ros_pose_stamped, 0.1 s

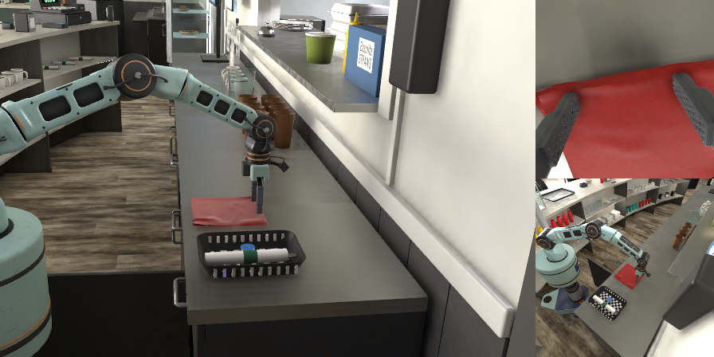R 704 -281 14, 0 0 -100, -70 -72 0, 79. Camera -526 -1164 642, 77 53 -34, 58 -81 4
pose: {position: {x: 0.7039, y: -0.2814, z: 0.0143}, orientation: {x: -0.926, y: 0.377, z: -0.001, w: 0.000}}
gripper: {position: 0.0795}

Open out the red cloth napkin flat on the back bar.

pose: {position: {x: 0.7034, y: -0.2810, z: 0.0218}, orientation: {x: -0.925, y: 0.379, z: -0.001, w: 0.002}}
gripper: {position: 0.0800}
